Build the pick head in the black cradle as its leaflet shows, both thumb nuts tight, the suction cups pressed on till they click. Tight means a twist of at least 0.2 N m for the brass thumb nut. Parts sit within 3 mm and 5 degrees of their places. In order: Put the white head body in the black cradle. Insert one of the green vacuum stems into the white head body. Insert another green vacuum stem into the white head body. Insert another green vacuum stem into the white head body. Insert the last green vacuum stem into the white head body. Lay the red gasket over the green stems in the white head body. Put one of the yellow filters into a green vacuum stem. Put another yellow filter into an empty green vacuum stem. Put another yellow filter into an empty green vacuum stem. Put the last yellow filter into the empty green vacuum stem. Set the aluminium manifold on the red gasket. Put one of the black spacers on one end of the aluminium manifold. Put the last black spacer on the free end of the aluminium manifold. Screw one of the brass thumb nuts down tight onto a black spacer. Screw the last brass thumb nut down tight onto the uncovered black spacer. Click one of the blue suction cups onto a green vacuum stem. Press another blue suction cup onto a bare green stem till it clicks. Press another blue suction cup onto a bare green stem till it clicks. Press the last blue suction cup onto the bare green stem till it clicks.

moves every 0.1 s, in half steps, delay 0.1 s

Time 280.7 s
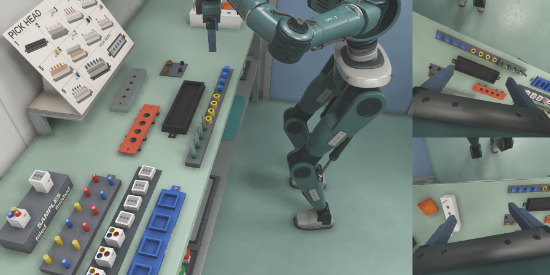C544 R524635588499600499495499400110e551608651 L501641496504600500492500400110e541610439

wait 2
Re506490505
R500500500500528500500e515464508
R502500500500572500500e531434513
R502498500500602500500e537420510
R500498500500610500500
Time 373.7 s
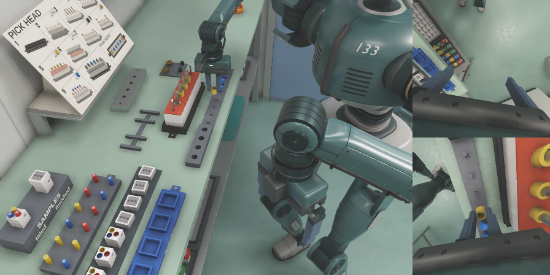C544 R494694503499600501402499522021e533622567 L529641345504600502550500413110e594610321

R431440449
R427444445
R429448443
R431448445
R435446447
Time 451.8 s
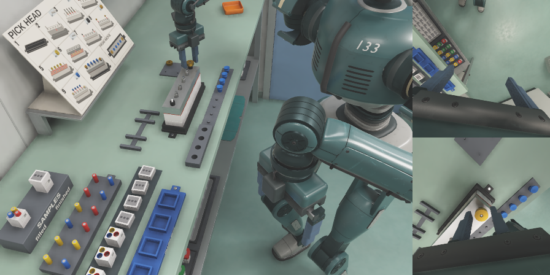C544 R476680521502600500569498572038e534613568 L529641345504600502550500413110e594609321

R500500500500412500500
R500500498500412500500
R500500498500412500500
R500500500500410500500e500504500
R502486502500430500500
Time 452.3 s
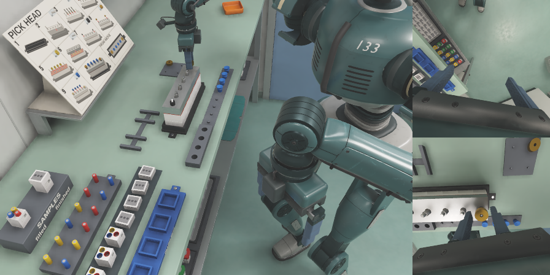C544 R476680521501600502495498600038e534612567 L529641345504600502550500413110e594609321

R504460500500466500500
R499450508500486500500
R490464523500484500500
R478488538498476500500
R473510546498468498500
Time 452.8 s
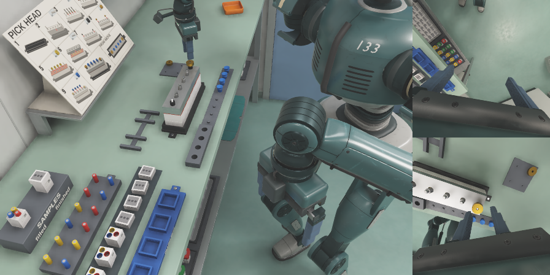C544 R475672524501600502465498594038e536612568 L529641345504600502550500413110e594609321

R469526547500464500503
R467536547502464500500
R467538549502462500500e492508499
R469536551500462500500
R469534553500462502500
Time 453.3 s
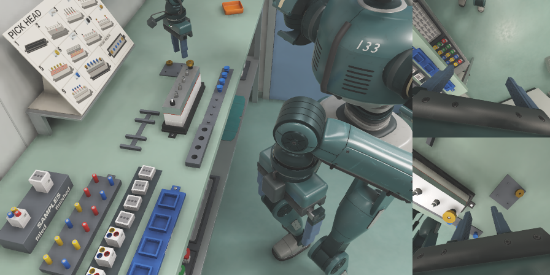C544 R467680537501600502436499577041e535612568 L529641345504600502550500413110e594609321

R468536555500462502500
R469536553500462500500
R473540552500462500500
R475540550500462502500
R473536550500462502500
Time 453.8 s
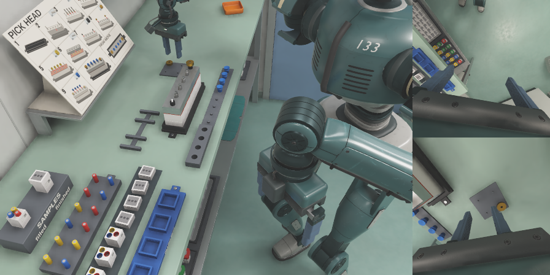C544 R459690551500600501414499551041e531613566 L529641345504600502550500413110e594609321

R473534550502462500500
R476534544502464500500
R478532536500472500500
R486530525500482500500
R491524513
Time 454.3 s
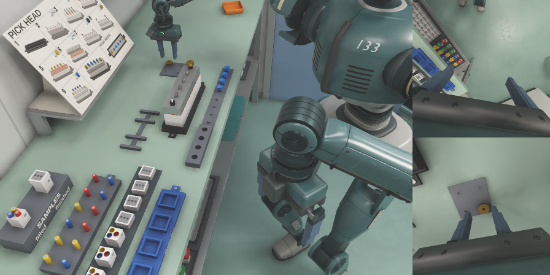C544 R453699562500600501403499523041e524616564 L529641345504600502550500413110e594609321

hold
R500502500
hold
hold
R500514500e502514500 Le498508502
